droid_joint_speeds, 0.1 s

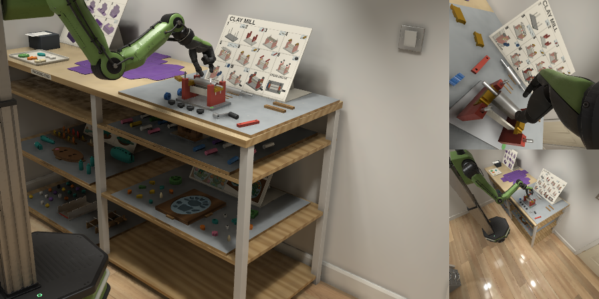R joints 20 12 100 -75 -16, 595 -278 133, 12 -37 -92, 98 17 6, 23, tips 15 21 125, 15 73 125, 6 43 74, -10 40 66. Torso joints 818. Base. Camera -697 -1829 652, 62 69 -38, 75 -66 3

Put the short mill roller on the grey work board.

[-0.06, 0.00, 0.03, 0.04, 0.02, 0.76, 0.000, 0.000, 0.000, 0.000, 0.000, 0.000, 0.000, 0.000, 0.000, 0.000, 0.000, 0.000, 0.000, 0.000, 0.000, 0.00]
